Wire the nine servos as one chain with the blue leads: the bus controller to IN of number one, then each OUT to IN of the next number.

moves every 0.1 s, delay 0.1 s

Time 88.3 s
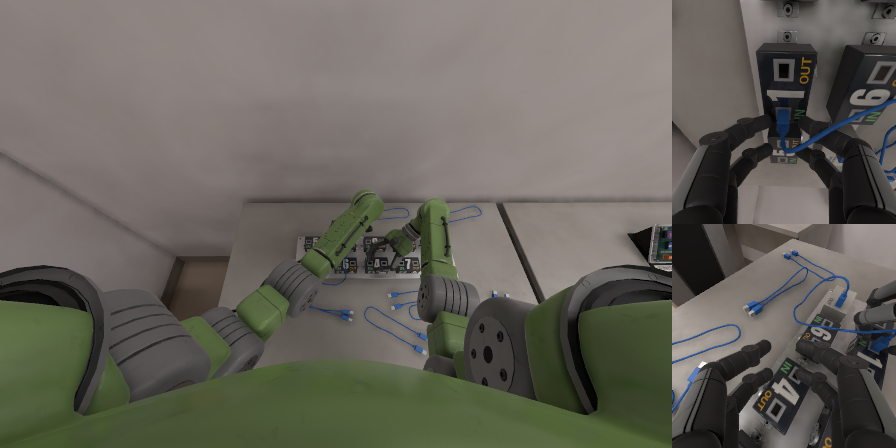C561 R532683312436565460443495582026t519479647i518521646m482521646r482479647e554616267 L497689338462593502498502400029t518523646i518478647m482479647r482521647e474620276 E500560

L500478494t500516500i500483500m500483500r500517500
L501473494t500517500i500482500m500482500r500518500
L503471495t500514500i500485500m500485500r500515500
L504471497
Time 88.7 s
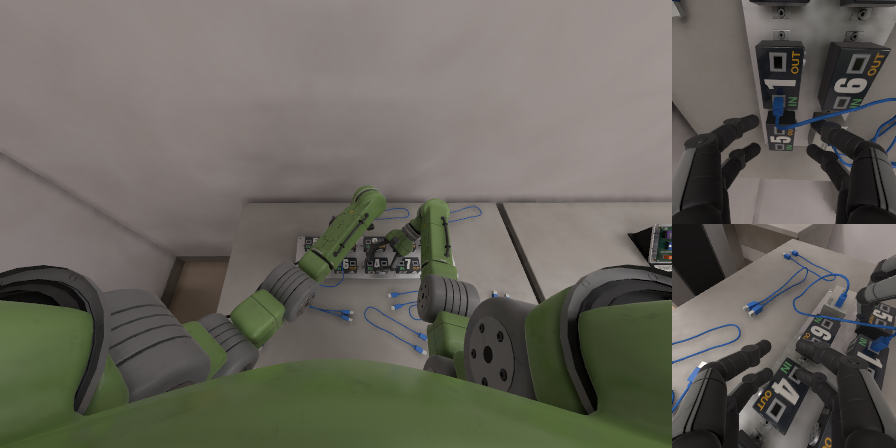C561 R532683312436565460443495582026t519479647i518521646m482521646r482479647e554616267 L497680336462593503498503400063t518540647i518461647m482462647r482538647e473618273 E500560

L504471499
L505471500
L505471499
L505471498
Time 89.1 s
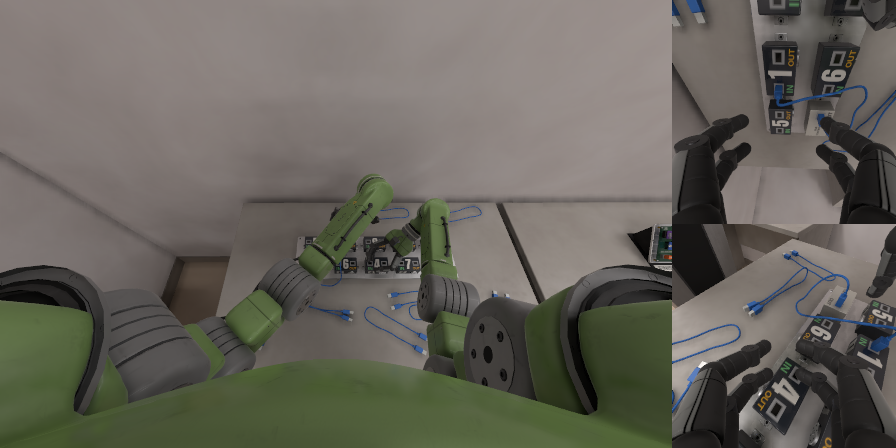C561 R532683312436565460443495582026t519479647i518521646m482521646r482479647e554616267 L499668335462593503498502400080t518548647i518452647m482453647r482547647e474612274 E500560

L504471498
L504471499e504474503
L505471499
L505472499
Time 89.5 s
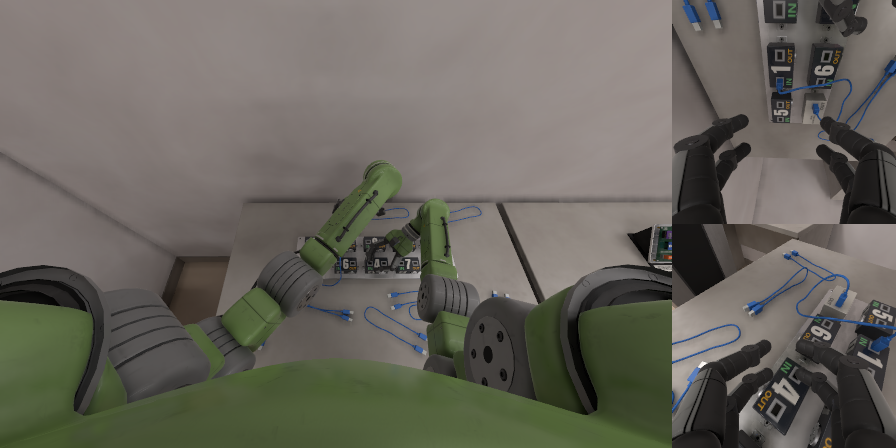C561 R532684312436565460443495582026t519479647i518521646m482521646r482479647e554617267 L502656335462593503498502400080t518548647i518452647m482452647r482548647e476605274 E500560

L503478499
L502483499
L500491498
hold
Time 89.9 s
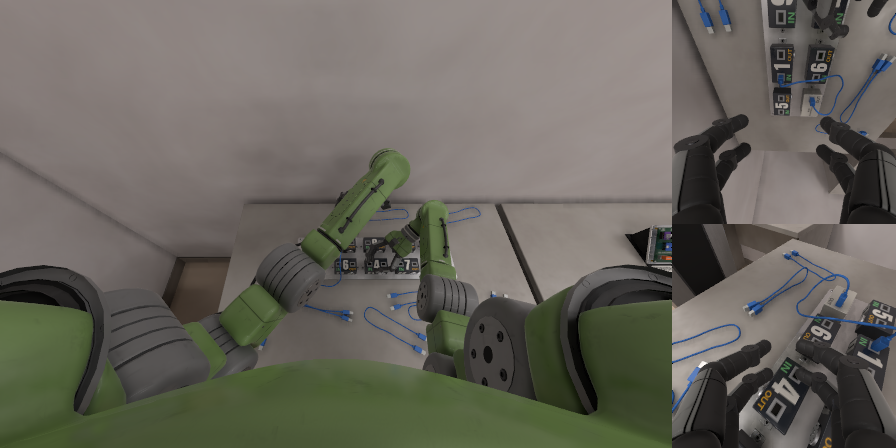C561 R532685312436565460443495582026t519479647i518521646m482521646r482479647e553617267 L504647335462593503498502400080t518548647i518452647m482452647r482548647e477598275 E500560

L499499499
hold
B500499500
B502493500
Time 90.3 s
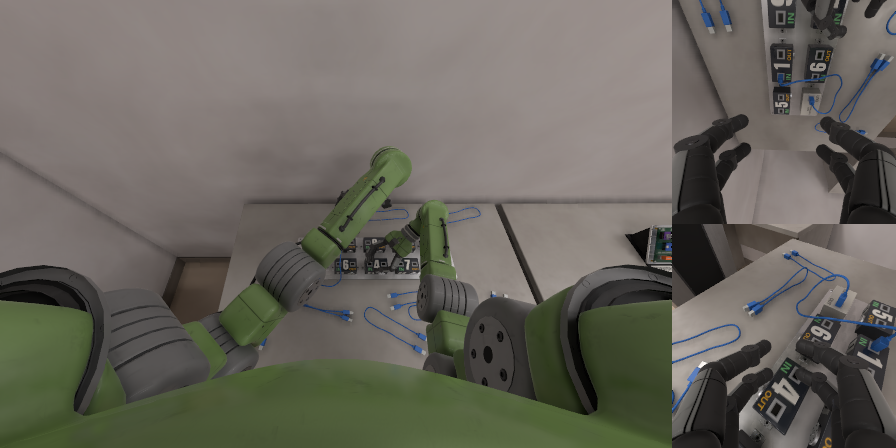C561 R532685312436565460443495582026t519479647i518521646m482521646r482479647e554617267 L504647335462593503498502400080t518548647i518452647m482452647r482548647e477597275 E500560

B505482500
B508469500
B510459500
B511453500
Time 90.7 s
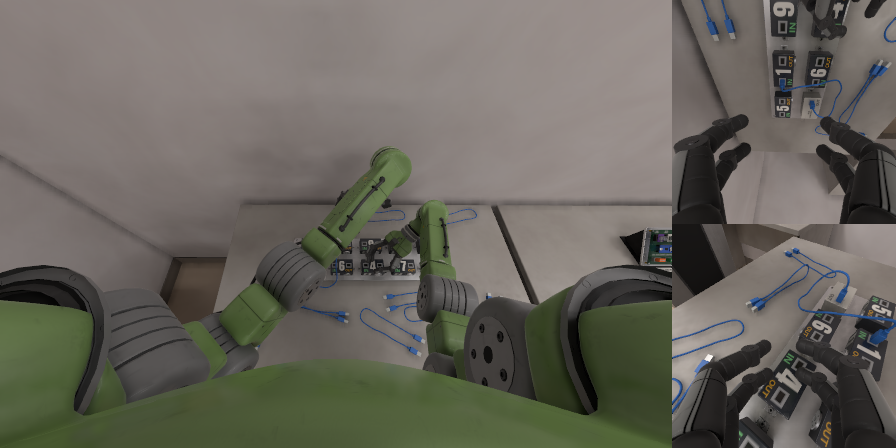C561 R534685312436566460443495582026t519479647i518521646m482521646r482479647e557617268 L505647336463593503498502400080t518548647i518452647m482452647r482548647e481597276 E500560

B512451500
B512452501
B511458501
B508467500
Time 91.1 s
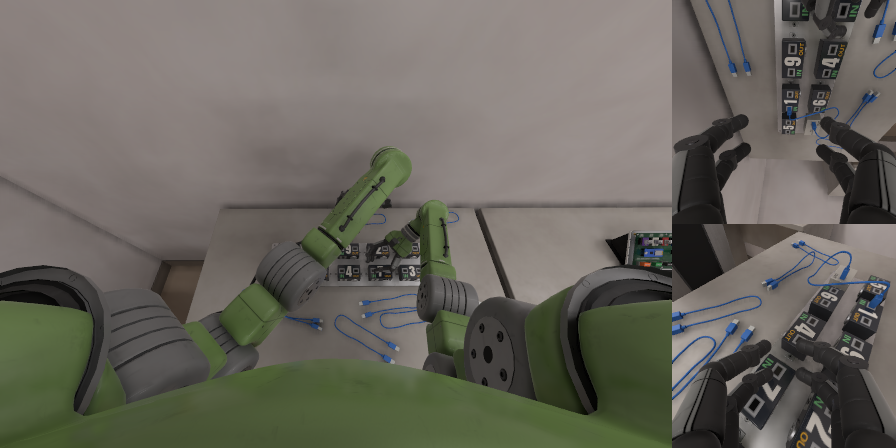C561 R531686312436565460443495582026t519479647i518521646m482521646r482479647e555617267 L503647335462592502498502400080t518548647i518452647m482452647r482548647e478597276 E500560

B505479500
B502491500
hold
hold
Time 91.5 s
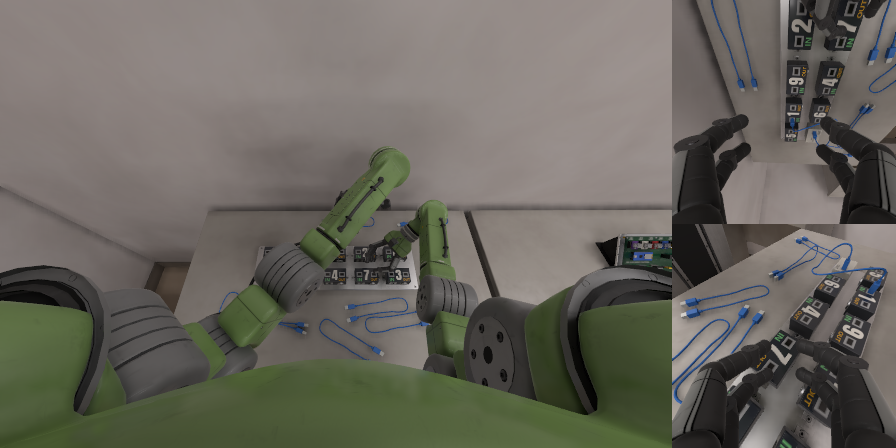C561 R530685312436565460443495582026t519479647i518521646m482521646r482479647e551617266 L502647335462592502498502400080t518548647i518452647m482452647r482548647e474597274 E500560

hold
hold
hold
hold
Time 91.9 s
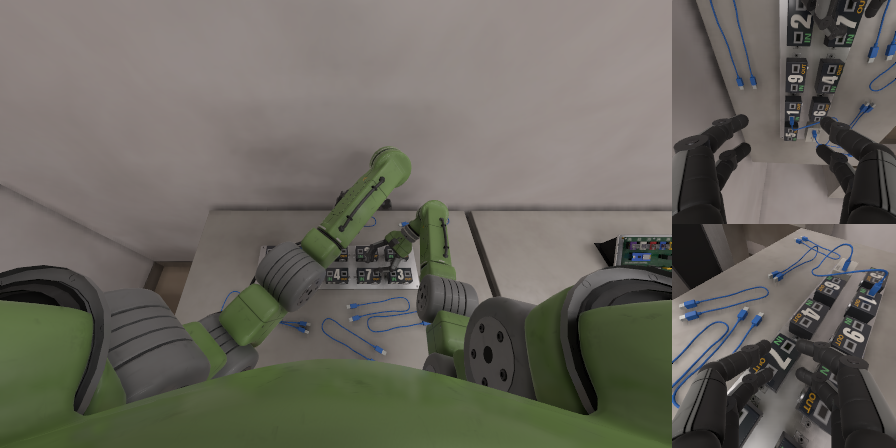C561 R533685312436565460443495582026t519479647i518521646m482521646r482479647e555617267 L504647335462593503498502400080t518548647i518452647m482452647r482548647e478597276 E500560

hold
hold
hold
L494508505501500498500t500497500i500503500m500502500r500498500e497504502
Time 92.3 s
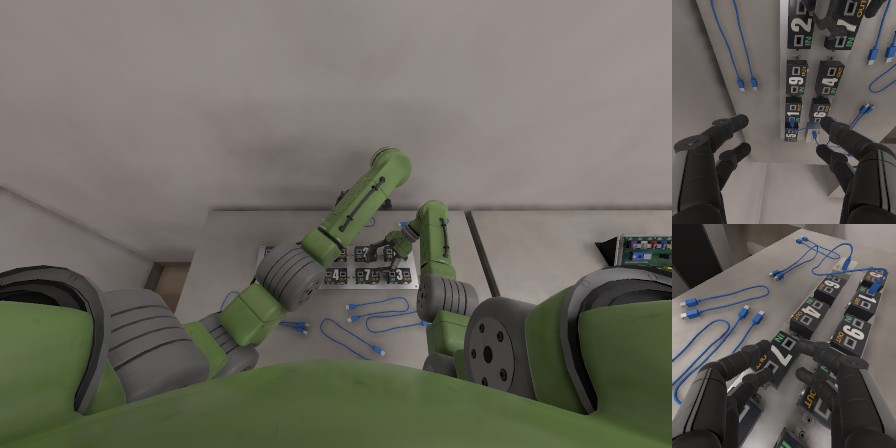C561 R532685312436565460443495582026t519479647i518521646m482521646r482479647e553617267 L504647335462592502498502400080t518548647i518452647m482452647r482548647e477597275 E500560

L490519514502499495500t500491500i500508500m500508500r500492500
L486528521503499493500t500488500i500512500m500511500r500488500
L483532525504499492500t500489500i500512500m500512500r500488500
L481535526505498491500t500489500i500512500m500512500r500488500
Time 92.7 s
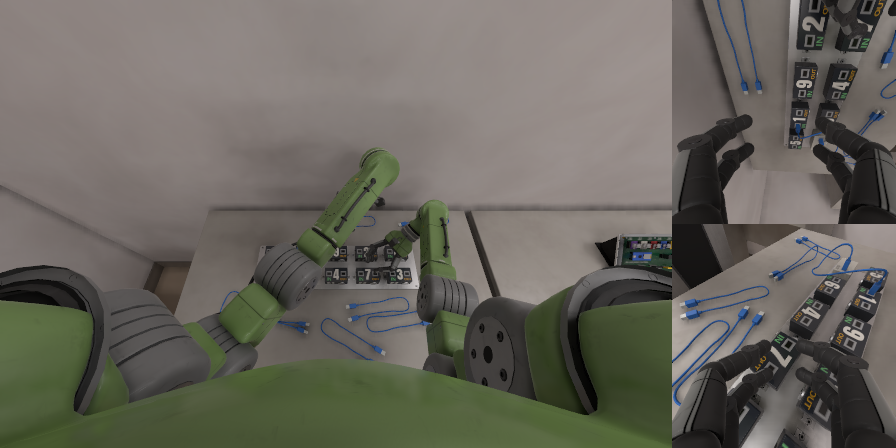C561 R532685312436565460443495582026t519479647i518521646m482521646r482479647e554617267 L501654341468595504500504400066t518540647i518459647m482458647r482541647e475602277 E500560

L481535526505498490500t500488500i500512500m500512500r500488500
L481535526505499490500t500488500i500512500m500512500r500488500
L482535527505499491500t500496499i500507499m500507499r500493499
L482536527505499491500t500486495i500521493m500522493r500478493
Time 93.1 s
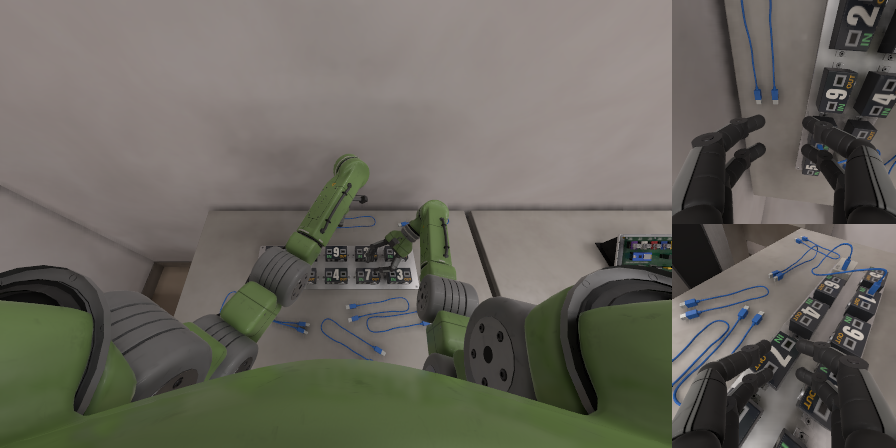C561 R532685312436565460443495582026t519479647i518521646m482521646r482479647e554617267 L494669352480598508504509400037t518526647i518473647m482472647r482527647e469611280 E500560

L482536527505499490500t500498500i500503500m500503500r500497500
L484538525505499490500t500491498i500511497m500512497r500488497
L486537521505499491500t500504503i500493503m500493503r500507503
L490531512504499494500
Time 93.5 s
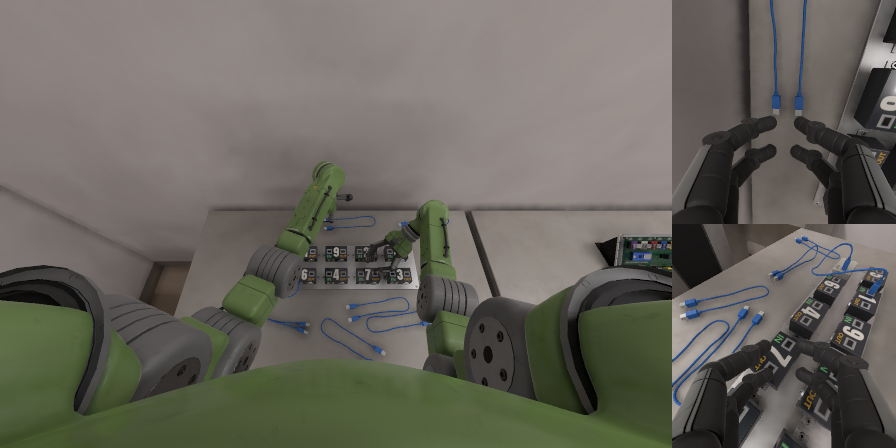C561 R532685312436565460443495582026t519479647i518521646m482521646r482479647e554617267 L487686365493599513507513401019t518518645i518484645m482484645r482516645e464617284 E500560

L496521504t500505502
L499512500
L500506499
L500503498
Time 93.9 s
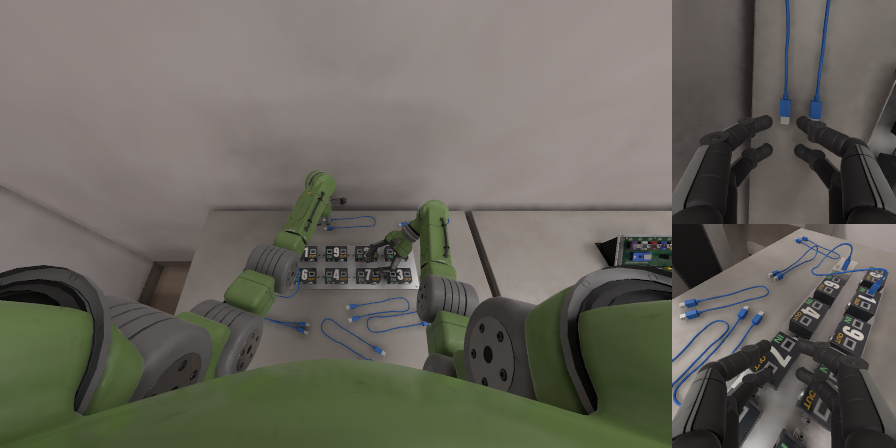C561 R532685312436565460443495582026t519479647i518521646m482521646r482479647e554617267 L485696368498599516509516402026t518521647i518479646m482479646r482521646e463619286 E500560

hold
hold
hold
L500505500
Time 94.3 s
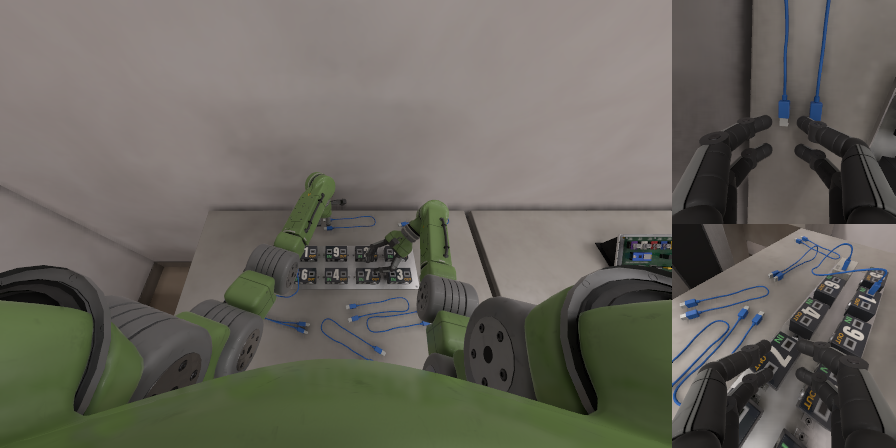C561 R532685312436565460443495582026t519479647i518521646m482521646r482479647e554617267 L485697368498599516509516402027t518521647i518479646m482479647r482521647e462619286 E500560

L500511501
L499513501
L499512501
L500510501
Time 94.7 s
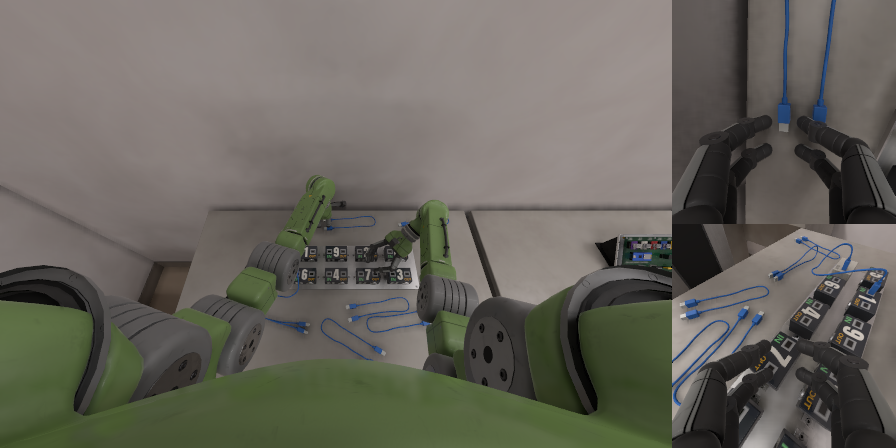C561 R532685312436565460443495582026t519479647i518521646m482521646r482479647e554617267 L485702369498599516509516402027t518521647i518479646m482479647r482521647e463619288 E500560

L500506500
L499502499
hold
hold
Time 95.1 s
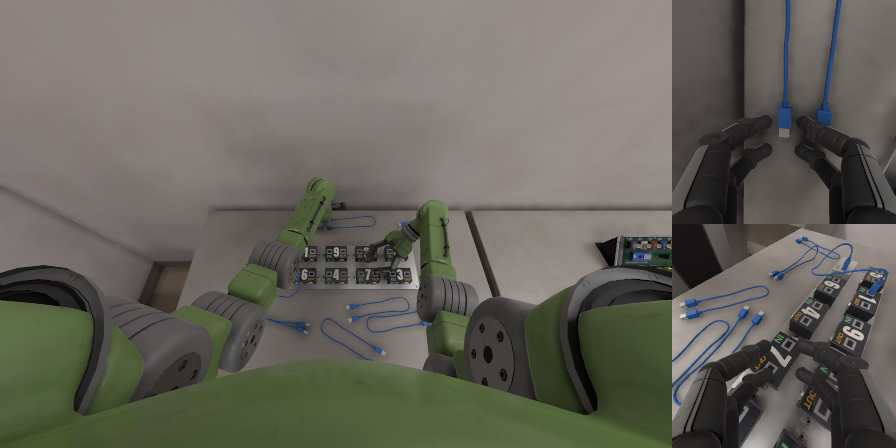C561 R532685312436565460443495582026t519479647i518521646m482521646r482479647e554617267 L485704369498599516509516402027t518521647i518479646m482479647r482521647e463619289 E500560

Lt500497500i500502500m500503500r500497500
Lt500495500i500504500m500505500r500495500
Li500504500
Lt500495500i500504500m500505500r500495500
Lt500496500i500504500m500505500r500495500
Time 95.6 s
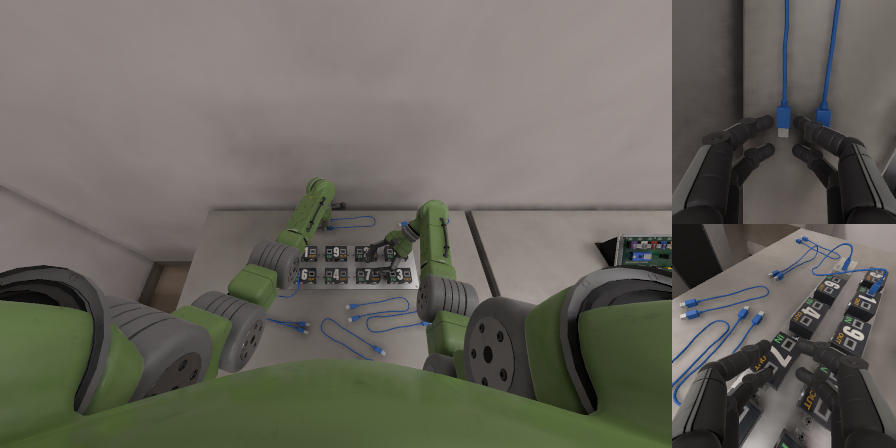C561 R532685312436565460443495582026t519479647i518521646m482521646r482479647e554617267 L485704369498599516509516402019t518517646i518482646m482482647r482517647e463619289 E500560

Lt500496500i500504500m500505500r500495500
Lt500495500i500505500m500505500r500495500
Lt500501500i500499500m500505500r500495500
Lt500501500i500499500m500505500r500495500
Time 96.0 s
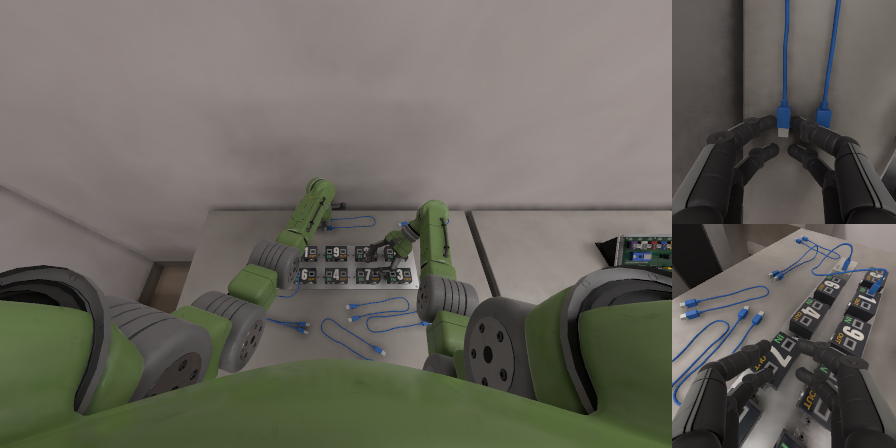C561 R532685312436565460443495582026t519479647i518521646m482521646r482479647e554617267 L485704369498599516509516402013t518513647i518484647m482488647r482512647e463619289 E500560

Lm500505500r500495500
Lm500505500r500495500
Lt500488495i500518493m500515492r500485492
Lt500476488i500534482m500530480r500470480
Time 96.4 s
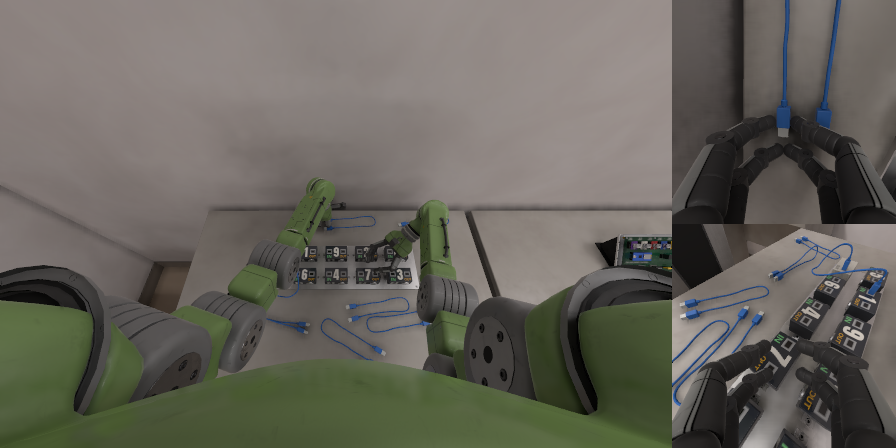C561 R532685312436565460443495582026t519479647i518521646m482521646r482479647e554617267 L485704369498599516509516402015t518514647i518483647m482493647r482507647e463619289 E500560

Lt500468480i500543470m500540467r500460467
Lt500469481i500542472m500539469r500461469
Li500541472m500538470r500462470
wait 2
R491499505504498502500 L499486499500499498500
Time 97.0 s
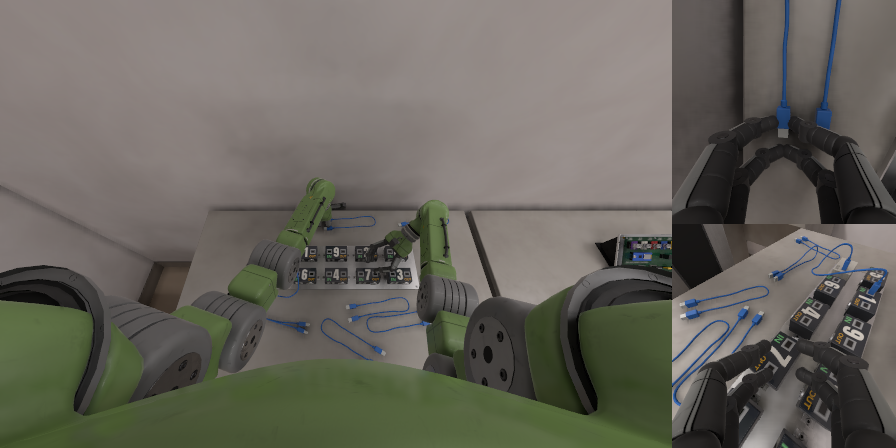C561 R532685312436565460443495582026t519479647i518521646m482521646r482479647e554617267 L485704369498599516509516402008t518511646i518487646m482495645r482504645e463619289 E500560

R481498512509497504500 L497474498500499495500
R472497517513495505500 L487471494502497490500
R465496520516494505500 L475475488503496484500
R458495525520493506500 L462482482504495479500
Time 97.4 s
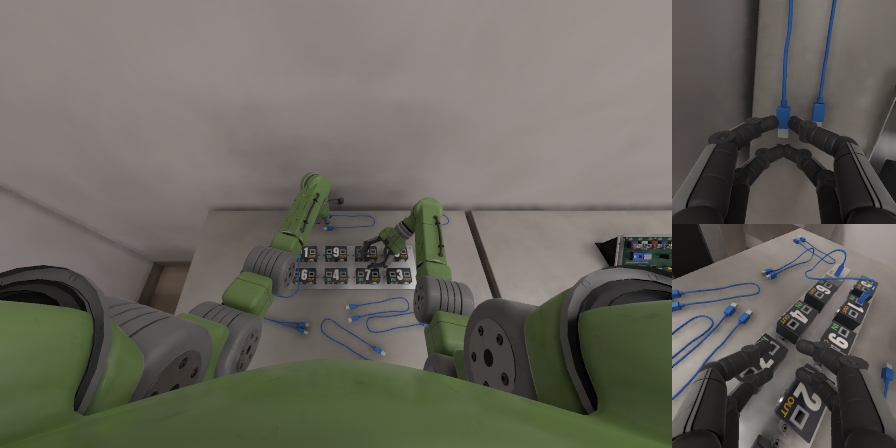C561 R525685317434566464440483578026t519479647i518521646m482521646r482479647e551619267 L483696368505598517512516402008t518511646i518487646m482495645r482504645e459620284 E500560

R454495528522492507500 L453489478504494477500
R453495530523491507500 L449494477503494475500
R453495530524491507500 L449495477503494475500
R453495530524491506500 L450495477502494475500
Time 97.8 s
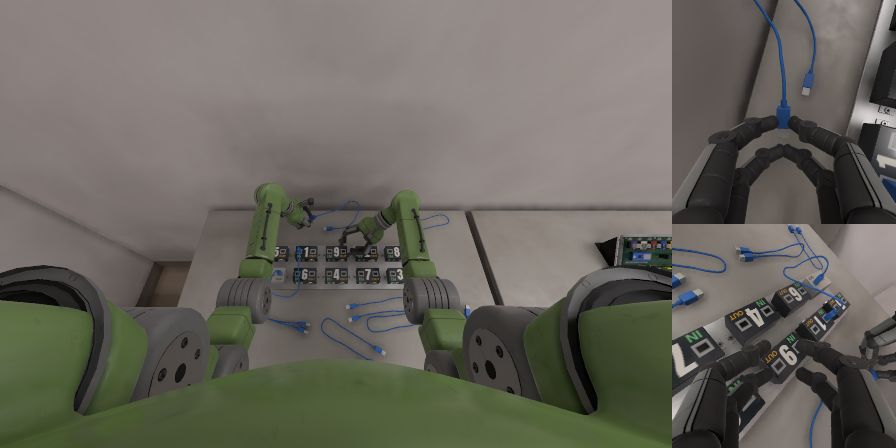C561 R506683330432569476434456561026t519479647i518521646m482521646r482479647e548623269 L466690361536590524526515405008t518511646i518487646m482495645r482504645e447625269 E500560

R453494530524491505500 L453496478502495476500
R453494529524491505500 L463497482501497481500
R453494529525492504500 L475497487501498487500
R453493529525492503500 L487498493500499493500
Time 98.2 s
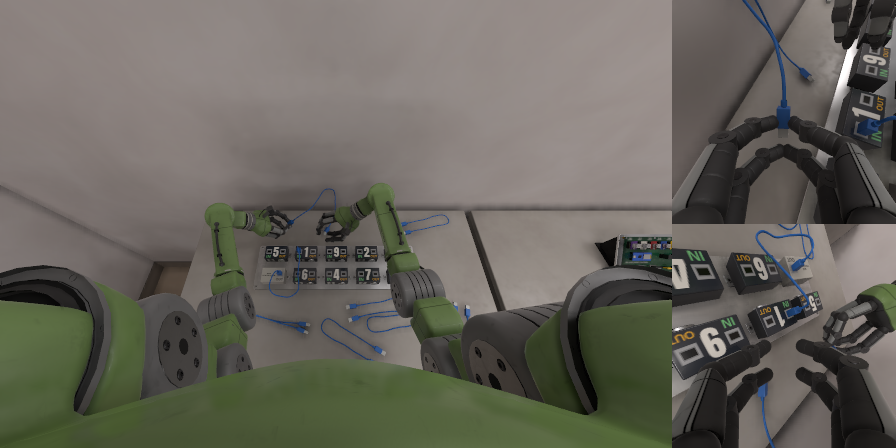C561 R486681343429570490431435531026t519479647i518521646m482521646r482479647e542625274 L447688352561573530537507407008t518511646i518487646m482495645r482504645e439627264 E500560

R453493528525491503500
R453493528526491502500
R456494527525492502500
R466495520519494501500
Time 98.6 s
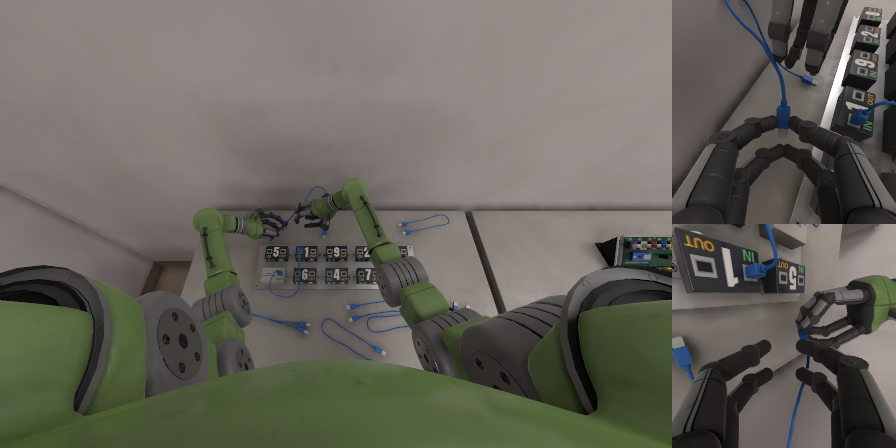C561 R465679356427568505432427496026t519479647i518521646m482521646r482479647e534624281 L444688350565569530538505408008t518511646i518487646m482495645r482504645e437626264 E500560

R478496512513497500500
R490497505507499500500m500502501
R498498501
hold
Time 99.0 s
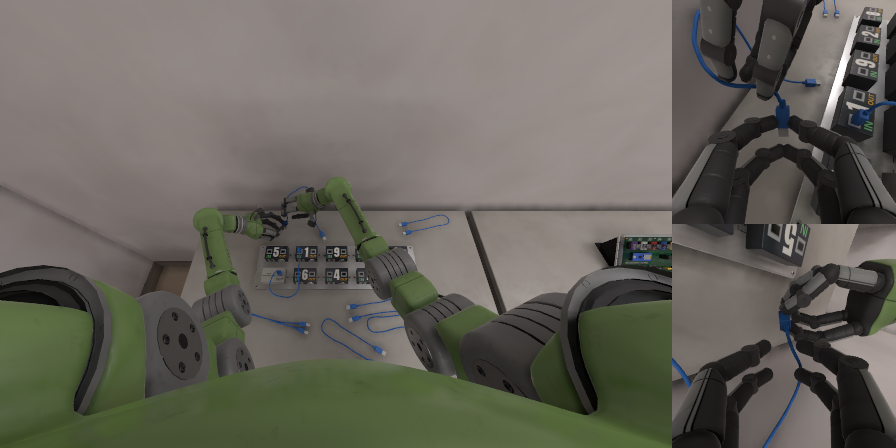C561 R454678363426566513433430477026t519479647i518521646m482519646r482479647e530623284 L444688350565569530538505408008t519510646i518486646m482495645r482504645e437626264 E500560

Rm500503501
Rm500503501
hold
hold
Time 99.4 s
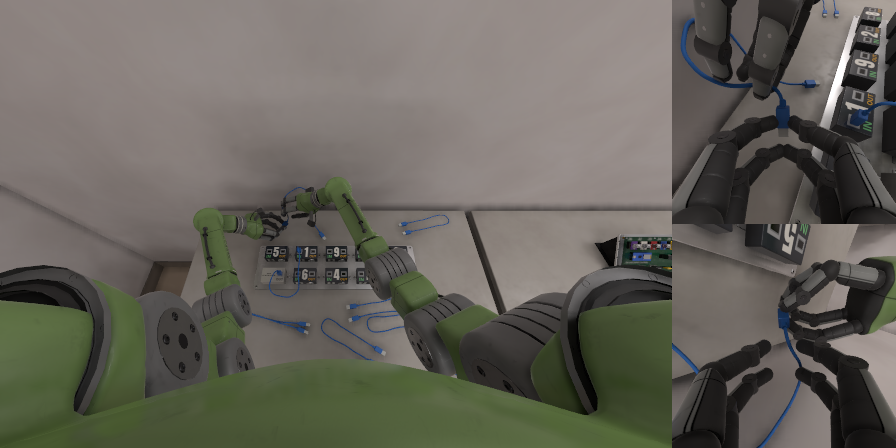C561 R454677363426566514433430477026t519479647i518521646m482521647r482479647e529623284 L444688350565569530538505408008t519511646i518486646m482495645r482504645e437626264 E500560

hold
R502498499 L502499499
hold
L502499499
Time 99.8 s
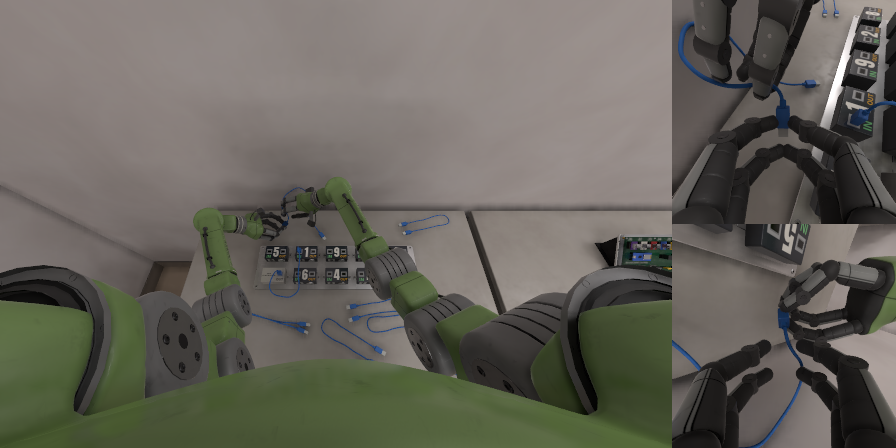C561 R454677363426566514433430477026t519479647i518521646m482522647r482479647e530623284 L444688350565569530538505408008t519511646i518486646m482495645r482504645e437627264 E500560

hold
hold
hold
hold
hold
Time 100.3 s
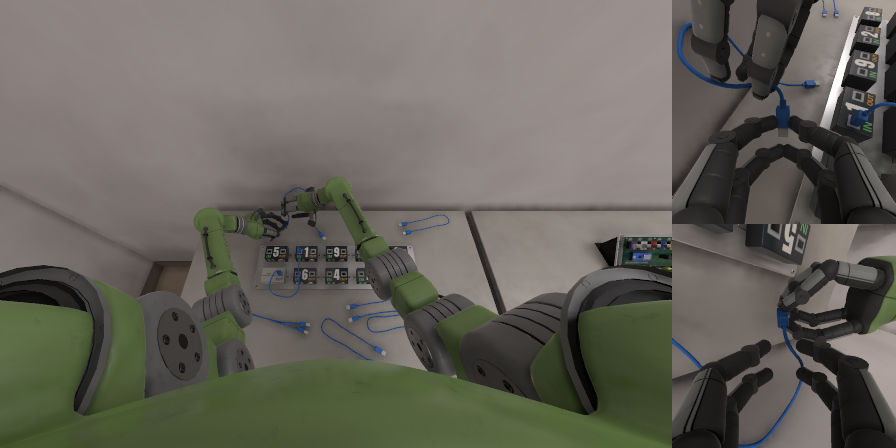C561 R454677363426566514433430477026t519479647i518521646m482522647r482479647e530623284 L445688350565569530538505408008t519511646i518486646m482495645r482504645e437627264 E500560

Rm500501500
hold
hold
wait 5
Rm500500499
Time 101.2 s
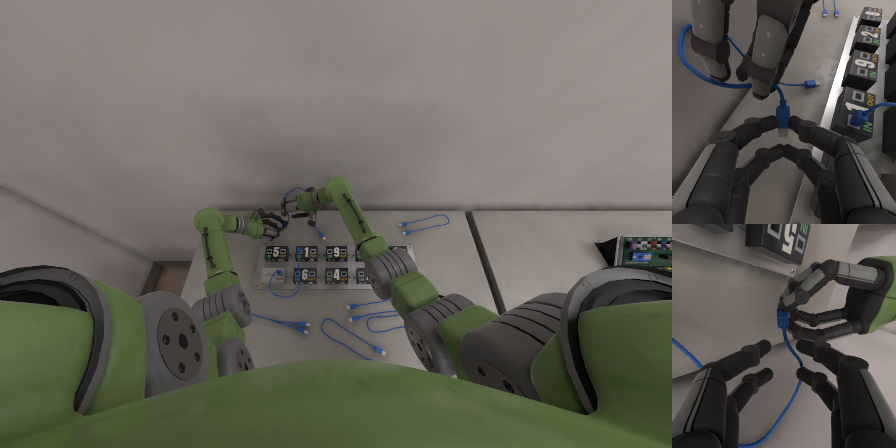C561 R454677363426566514433430477026t519479647i518521646m482522647r482479647e530623284 L445688350565569530538505408008t519511646i518486646m482495645r482504645e437627264 E500560

hold
hold
Rm500500501
hold
hold
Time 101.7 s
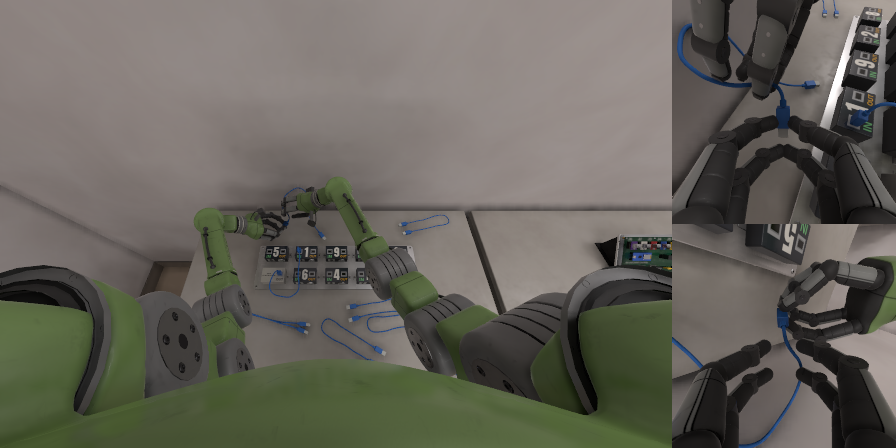C561 R454677363426566514433430477026t519479647i518521646m482521646r482479647e530623284 L445688350565569530538505408008t519511646i518486646m482495645r482504645e437627264 E500560

hold
Rm500501500
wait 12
R497503495500498498500
R493506491500496496500
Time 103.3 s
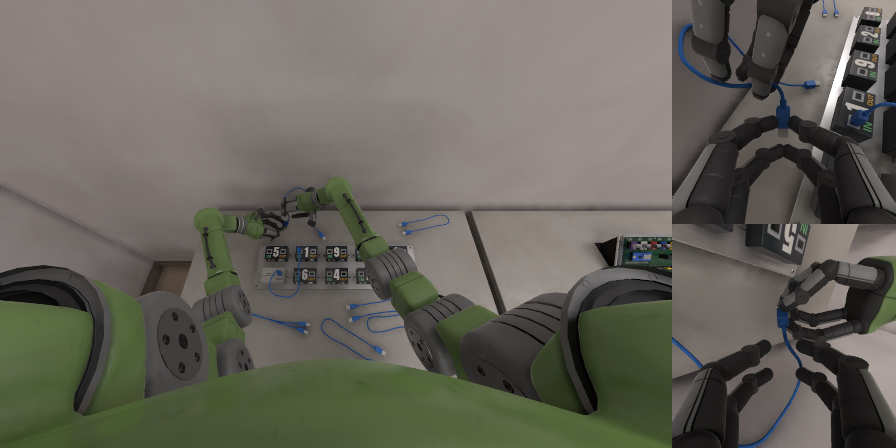C561 R454677363426566514433430477026t519479647i518521646m482521646r482479647e530623284 L445688350565569530538505408008t519511646i518486646m482495645r482504645e437627264 E500560

R493508488
R495509487500499499500
R497507489
R498505492 Li501541472
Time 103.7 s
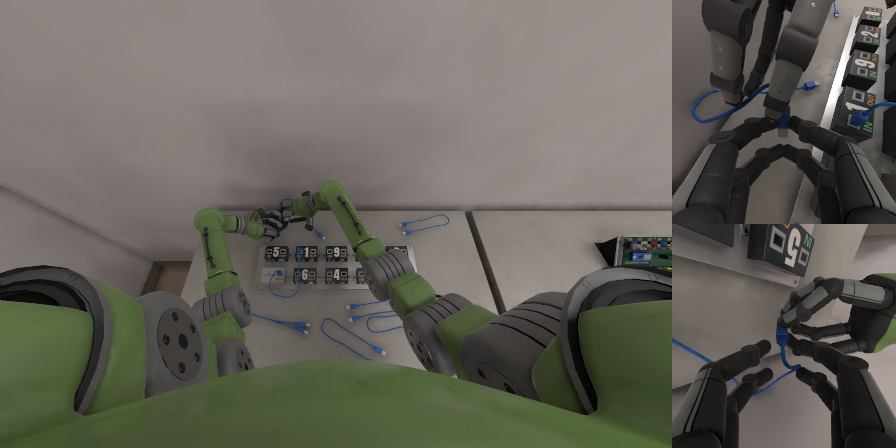C561 R452681359428569511431432474026t519479647i518521646m482522647r482479647e528623283 L445688350565569530538505408008t519511646i518486646m482495645r482504645e437627264 E500560

R499502495 Li501541473
hold
hold
Rt500503500i500498500m500497500r500503500
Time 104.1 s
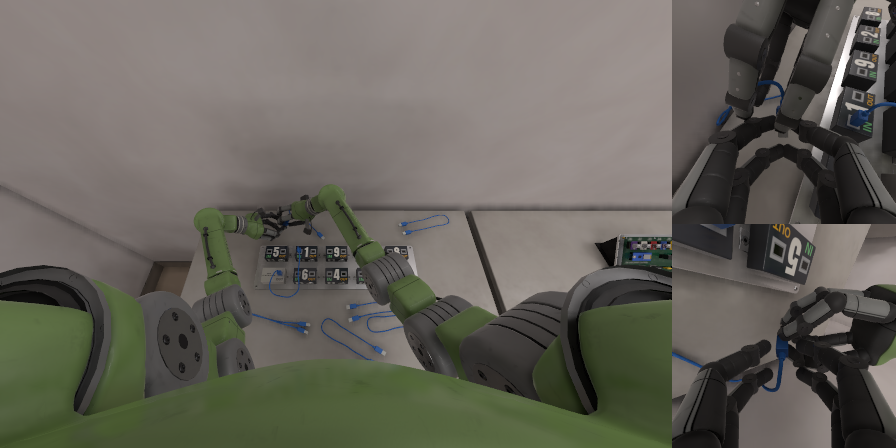C561 R451682357428569511431432474026t519479647i518521646m482522647r482479647e528624281 L445688350565569530538505408008t519511646i518486646m482495645r482504645e437627264 E500560

Rt500505500i500496500m500495500r500505500
Rt500505500i500496500r500505500
Rt500505500i500496500m500495500r500505500
Rt500505500i500496500m500495500r500505500
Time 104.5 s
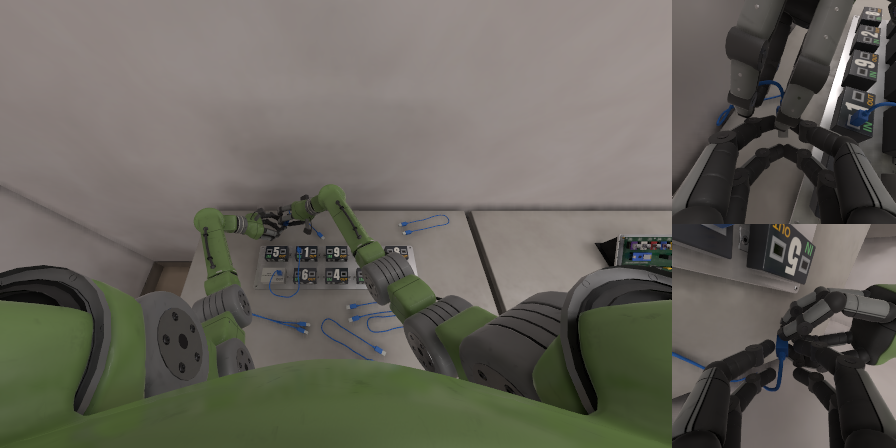C561 R451682357428569511431432474018t519484647i518518646m482517647r482483647e528624281 L445688350565569530538505408008t519511646i518486646m482495645r482504645e437627264 E500560

Rt500505500i500496500m500495500r500505500
Rt500500499i500496500m500495500r500505500
Rt500499499i500496500m500495500r500505500
Ri500496500m500495500r500505500
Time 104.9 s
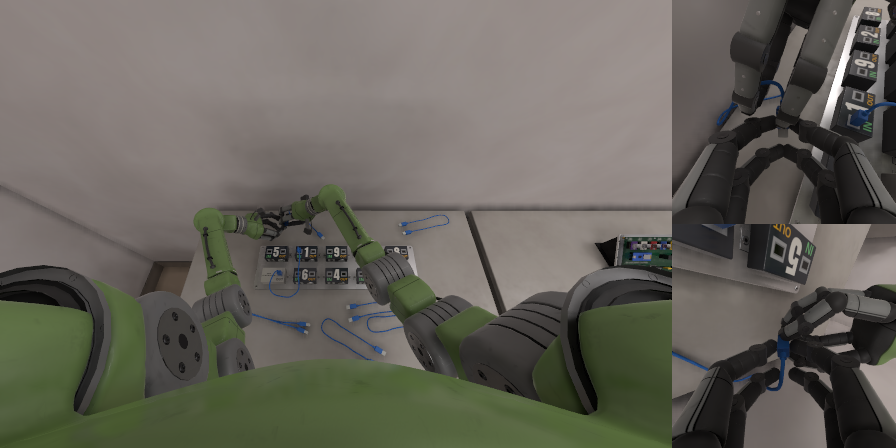C561 R451682357428569511431432474012t519486647i518514646m482512647r482489647e528624281 L445688350565569530538505408008t519511646i518486646m482495645r482504645e437627264 E500560

Ri500495500m500495500r500506500
Ri500501500m500495500r500505500
Rt500506498i500492496m500492496r500508496
Rt500518492i500475487m500476486r500524485
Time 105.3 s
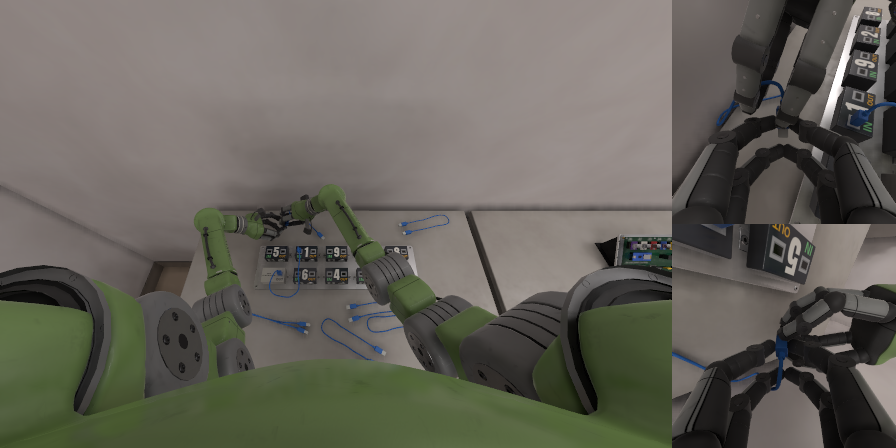C561 R451682357428569511431432474011t519485646i518512647m482507647r482494647e528624281 L445688350565569530538505408008t519511646i518486646m482495645r482504645e437627264 E500560

Rt500528485i500462475m500464473r500536472
Rt500529483i500459471m500461470r500539469
Rt500529483i500459471 Li501541473
Li501541473
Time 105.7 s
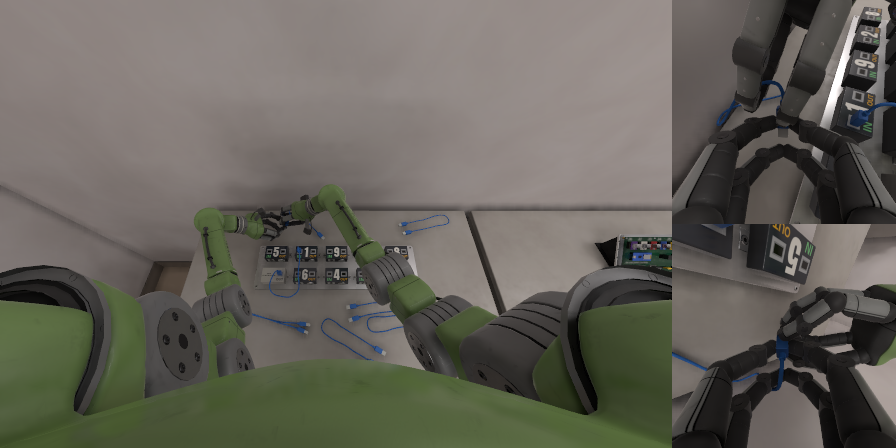C561 R451682357428569511431432474006t519488645i518510646m482505645r482496645e528624281 L445688350565569530538505407008t519511646i518486646m482495645r482504645e437627264 E500560

Li501541473
Li501541473
Lt500477487i501533481m500531479r500469479
Lt500492497i500512496m500512495r500488495
Lt500501500i500500501m500499500r500501500
Lt500501500i500499500
Lt500501499i500499499m500499499r500501499
Lt500501499i500498499m500499499r500501499
Lt500505500i500495500m500493500r500507500
Lt500507500i500494500m500490500r500510500
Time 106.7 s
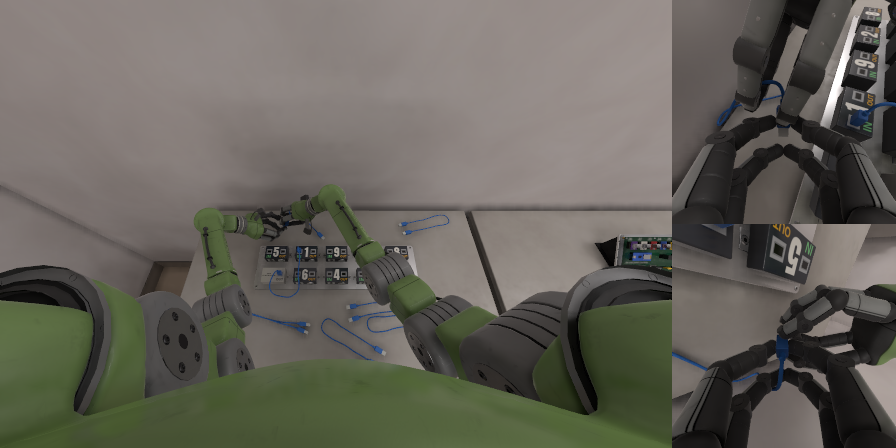C561 R451682357428569511431432474006t519488645i518510646m482505645r482496645e528624281 L445688350565569530538505408014t519514646i518484646m482492645r482507645e437627264 E500560

Lt500504500i500496500m500491501r500509501
Lt500501500i500500501m500494501r500506501
L500497498t500502501i500499501m500494501r500506501
L493490495
